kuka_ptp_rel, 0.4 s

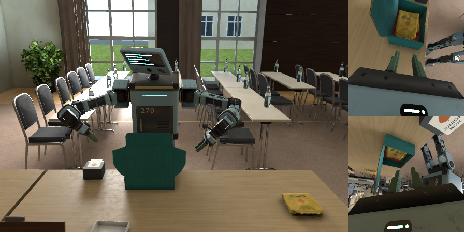R joints 84 56 -63 73 120 -100 72, 481 -336 290, -22 64 -73, -82 -53 -22, 27. L joints 87 65 -84 93 128 -65 -76, 464 275 226, -1 -72 -70, -100 1 1, 33. Torso joints 497. Base. Camera 2158 99 941, -96 2 -29, 2 100 1

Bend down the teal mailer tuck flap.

R: PTP_REL {A1 -0.17, A2 -4.47, A3 2.09, A4 -1.95, A5 5.42, A6 5.53, A7 13.70}
L: PTP_REL {A1 -2.09, A2 -6.35, A3 2.57, A4 -9.95, A5 4.61, A6 -2.34, A7 -4.77}
